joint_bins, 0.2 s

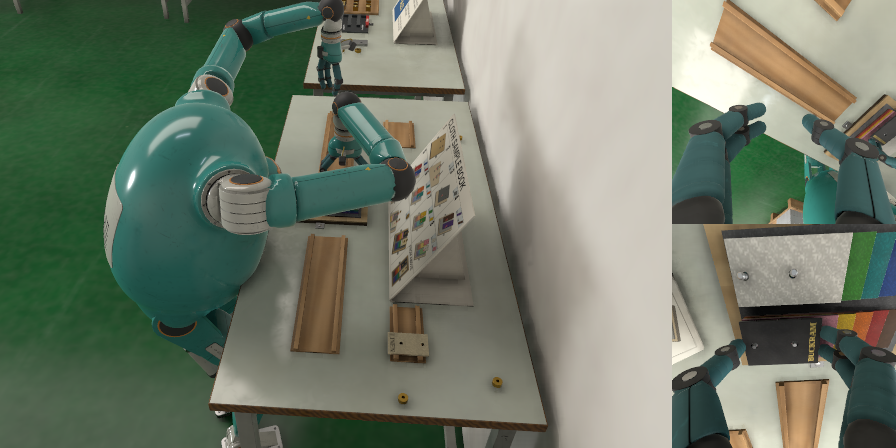R joints 104 24 -68 99 86 -94 -61, 389 84 905, -1 2 -100, -92 39 1, 81, tips 0 -52 145, 12 46 147, -12 46 147. L joints 80 89 -35 102 -78 109 -46, 450 380 1042, 0 0 -100, 13 -99 0, 40, tips 0 29 145, 12 -28 146, -12 -28 146. Torso joints 429. Base. Camera -58 -1113 1813, 26 72 -64, 94 -33 1

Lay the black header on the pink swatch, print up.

128 128 128 128 128 128 128 165 128 121 128 128 133 128 128 133 128 128 128 128 128 128 128 128 80 128 128 128 128 128 128 128 128 128 128 128 128 128
